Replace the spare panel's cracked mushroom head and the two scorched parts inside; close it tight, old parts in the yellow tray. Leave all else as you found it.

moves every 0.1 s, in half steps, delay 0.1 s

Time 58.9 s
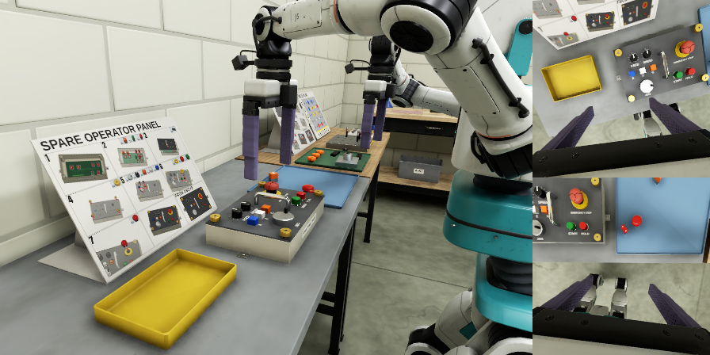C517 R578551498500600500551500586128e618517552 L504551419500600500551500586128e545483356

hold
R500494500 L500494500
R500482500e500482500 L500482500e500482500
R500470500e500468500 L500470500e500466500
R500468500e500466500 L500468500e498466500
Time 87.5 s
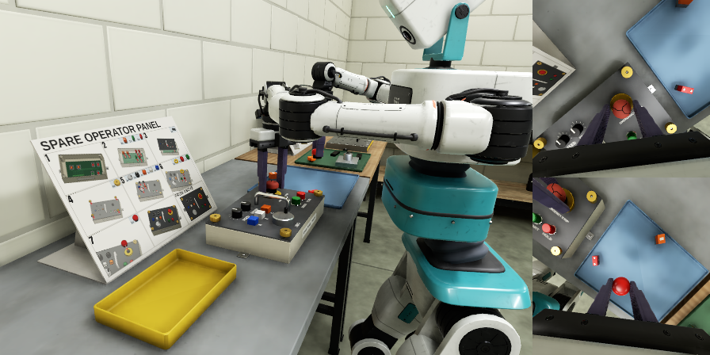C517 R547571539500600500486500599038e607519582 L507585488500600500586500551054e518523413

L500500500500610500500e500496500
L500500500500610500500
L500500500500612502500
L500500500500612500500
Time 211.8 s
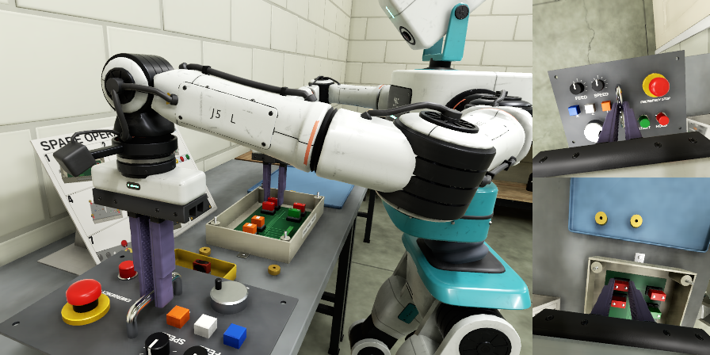C517 R510597493500600500593500462031e548519556 L468574345500600500408500538012e539521326

hold
hold
R500496500500500500515
hold
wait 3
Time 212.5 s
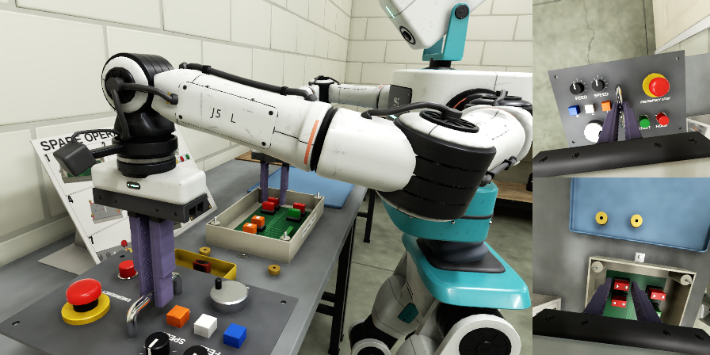C517 R509597492500600500593500462046e548519556 L468574345500600500408500538012e539521326

hold
R502488500 L506494510500504500500
R502466500 L513494526500512500500
R502444506498496500500 L521494547500522500500e504496494
R502428516498490500500 L528494565500528500500e504496496
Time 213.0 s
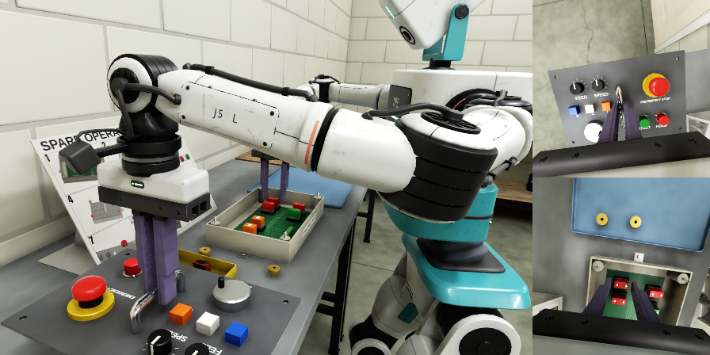C517 R510593492500600500593500462046e549518556 L469574348500600500409500542012e539522326

R501434528500480500503 L534492577500534500500e500498500
R501460538502470500500 L536494581500536500500e496502504
R503484544500466500500 L536494581500536498500e492504508
R501494546500466500500 L536494583500538498500e486500512
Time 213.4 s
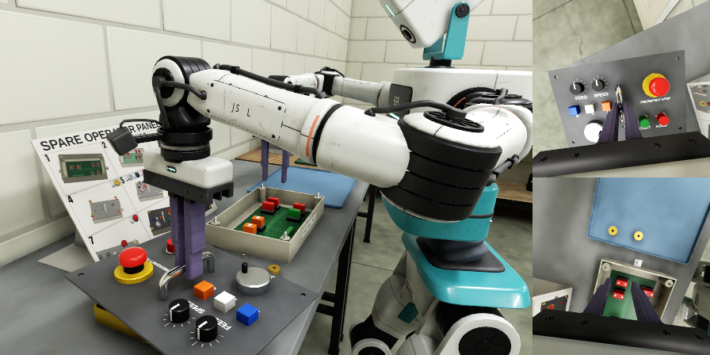C517 R510581498500600500597500476046e553512560 L476574363499600500422500563012e540521326

R501498546500464500495 L536494583502538498500e484498516
R501498546500464500500 L536494581502536500500e481500517
R503498546502464500492 L536494581500536500500e477498521
R503498548502464500500 L538496581500538498500
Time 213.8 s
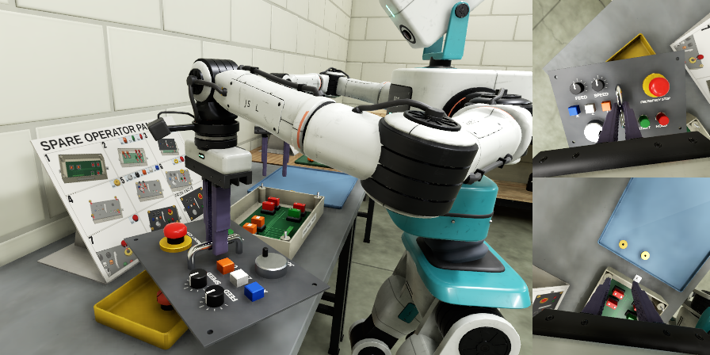C517 R510580508500600499600500503049e559513565 L484574381500600500443500582012e536522329

R501498548500464500500 L536494583500538498500
R501498546500464500500 L536494583500536500500
R501498544500464500500 L536494583500536500500
R501498544500464500500 L536494581502538500500
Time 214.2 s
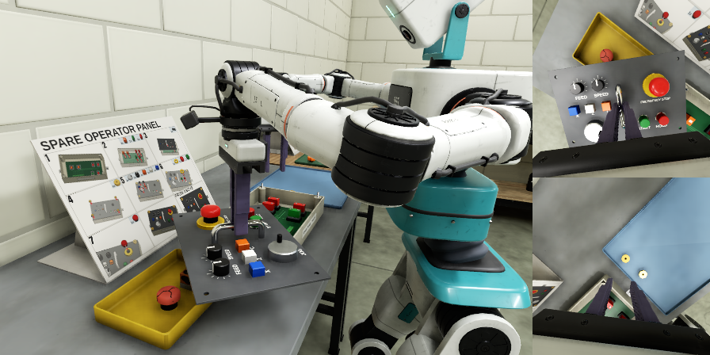C517 R510579518500600500595500530041e565514570 L492574399500600500469500595012e530522336

R503498546502464500497 L536494583502538500500
R503498546502466500507 L535496587500536500500e464492557
R501498546500466500500 L533496593500536498500
R501500544500466500500 L531494601500536498500
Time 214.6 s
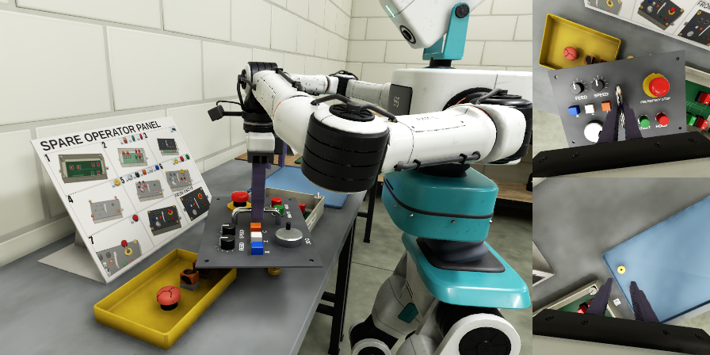C517 R511579528500600500584500555038e571515573 L500574417500600500497500600012e522522347

R501504536500472500500 L527494605500532500500
R501510526500480500500 L521496607502528502500
R502510514502488500500 L515496606502524500500
R500504506502496500503 L511496606502522500500
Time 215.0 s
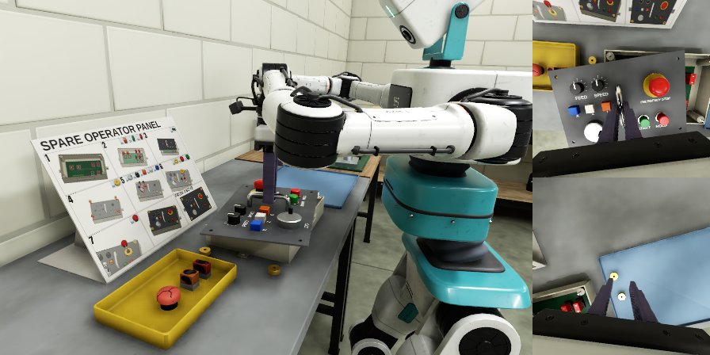C517 R511580536500600499571500571038e575516575 L505574440500600500522500597012e515521367

R500500500 L509496598502518500500
R500500500500500500496 L508500584502514502500e498494578
L504510558500510502500e500498552
L501520528e501502526
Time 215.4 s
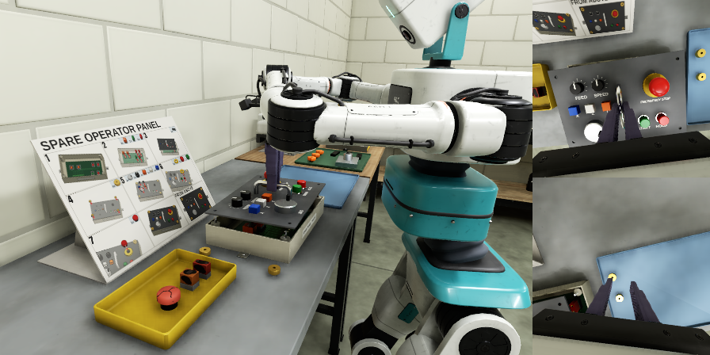C517 R511581537500600500569500572041e575516575 L508575461501600500536500593012e513521387

L498518506
L498506498502500500500
R502498498
hold
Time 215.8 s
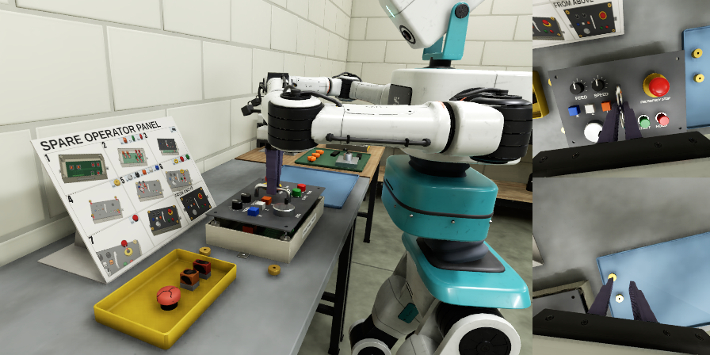C517 R511581537500600500569500572037e575516575 L508579465500600500538500592012e513522390

hold
hold
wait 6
L502504498
L502514498
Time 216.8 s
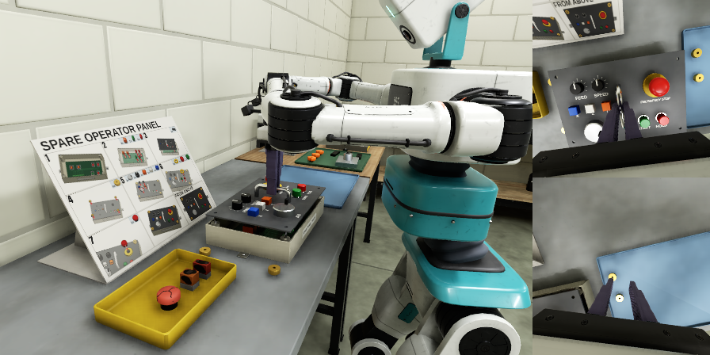C517 R511581536500600500569500572037e575516575 L508579465500600500538500592012e513522390

L500518500
L500514500
L500512500
L502508500
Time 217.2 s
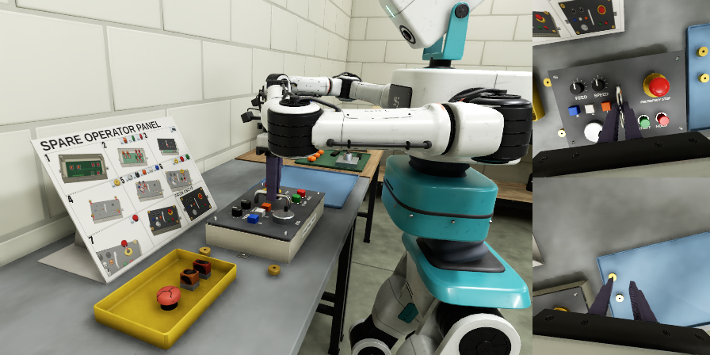C517 R511581536500600500569500572037e575516575 L508584465500600500538500592012e513524390

L502504500
hold
hold
L502504500500500500516
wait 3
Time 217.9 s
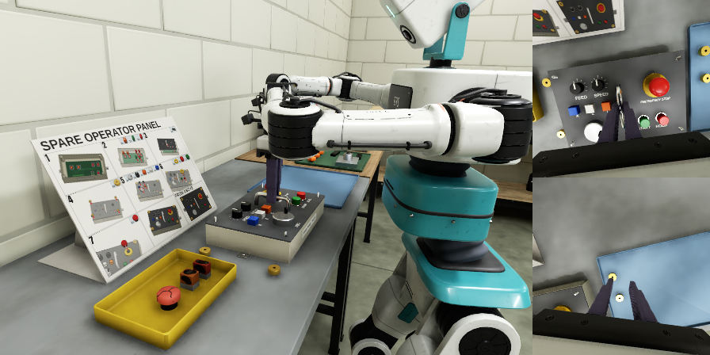C517 R511581536500600500569500572037e575516575 L508585465500600500538500592012e513525390

hold
hold
hold
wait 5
R498500500500496500500 L498486500
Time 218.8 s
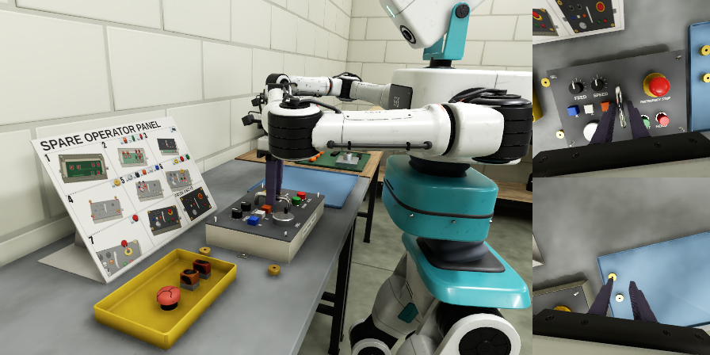C517 R511581536500600500569500572037e575516575 L508585465500600500538500592028e513526390

R498502496500488500500 L498466498
R498504494500480500500 L501456478500490500505
R496504492500472502500 L502462444500472500500
R496504490500468502500 L500474416500458500503
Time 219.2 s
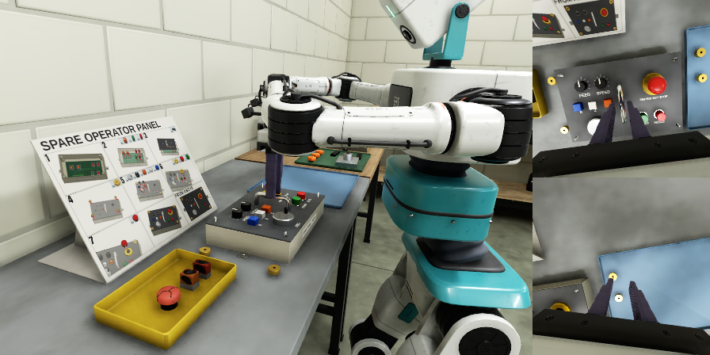C517 R510581536500600500563500578037e574517575 L508579463500600500535500594028e513523388

R496506488500466500500 L501490402500452498500e507494404
R496508490500464498500e488496494 L503498396500450498500
R496506490500464500500 L503500396498448498500
R496504490500466500500 L501500396498448498504
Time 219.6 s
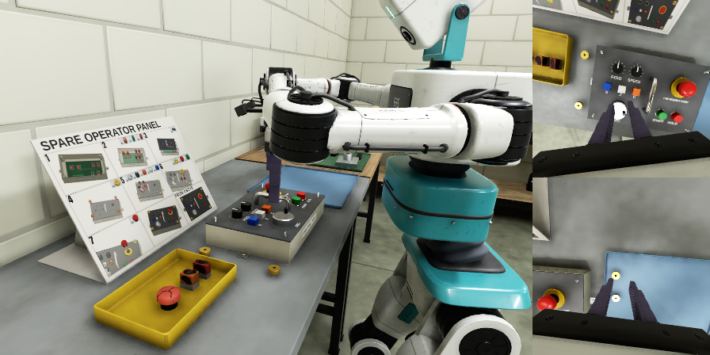C517 R510583534500600500541500591037e573517574 L508576443500600501502499600031e514522368

R496506490500466500500 L503502396498450498500
R494508490500466500500 L503506398498450500505
R496510490500466500500 L501512400498450500500
R496514492500472500500 L500526420500462500500
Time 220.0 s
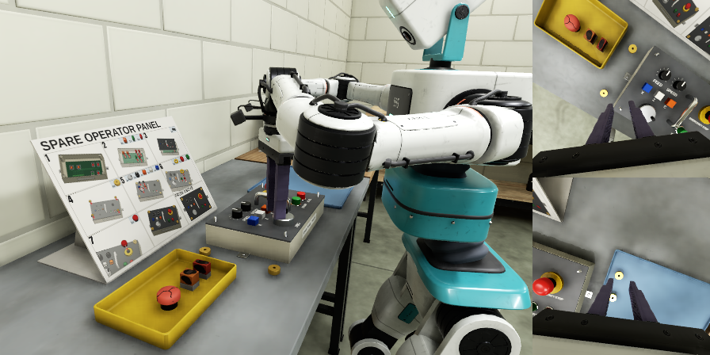C517 R509584531500600500515500599037e571517573 L508576420500600500464500593036e522523347

R498518494500482500500 L501546454500478498500
R500516498500490500500 L501552482498490498500
L500542494
R500502500 L500526500
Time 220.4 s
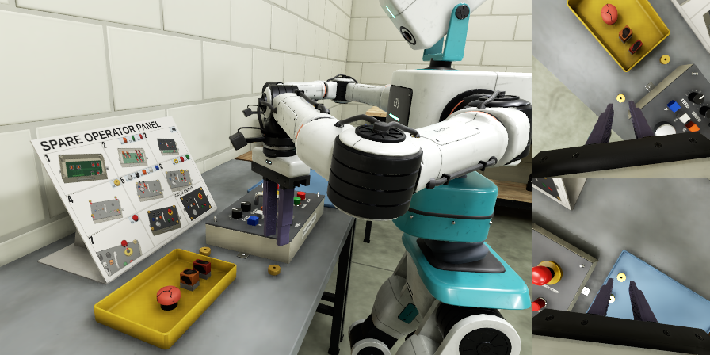C517 R508587530500600500500500600037e570518573 L508585408500600500446500584036e529527337

hold
hold
L500500500
hold
hold
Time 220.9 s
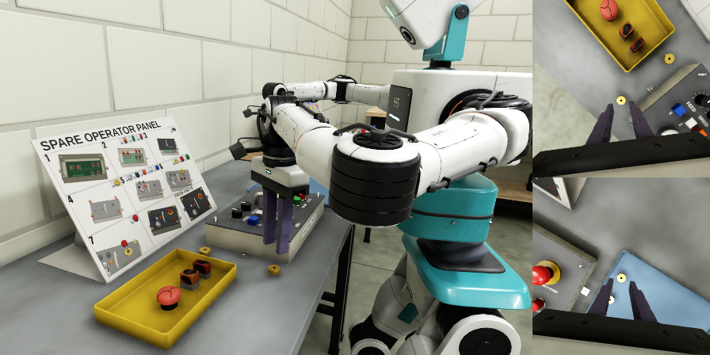C517 R508587530500600500499500600037e570518573 L508588408500600500446500584036e530529337

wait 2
R498500500500492500500 L500512500
R498502500500484500500 L498524500
R500504500500476500500 L498530498
R500508500500468500500 L498530500
